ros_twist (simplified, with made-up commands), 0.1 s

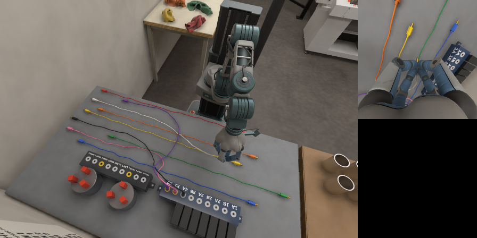R 588 188 114, 20 11 -97, 95 -26 17, 8, tips 0 -13 158, 12 0 158, 0 14 159, -14 0 159. Base. Camera 929 117 806, -52 -22 -83, -42 91 2

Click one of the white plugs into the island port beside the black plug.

twist: {linear: {x: 0.166, y: -0.057, z: 0.015}, angular: {x: -0.89, y: -0.52, z: 0.44}}
gripper: {position: 0.000}
thumb: {thumb_x: 0.000, thumb_y: 0.000, thumb_z: 0.000}
index: {index_x: 0.000, index_y: 0.000, index_z: 0.000}
middle: {middle_x: 0.000, middle_y: -0.010, middle_z: -0.011}
ring: {ring_x: 0.002, ring_y: 0.000, ring_z: -0.011}
cmd_vel: {linear: {x: 0.000, y: 0.000}, angular: {z: 0.00}}
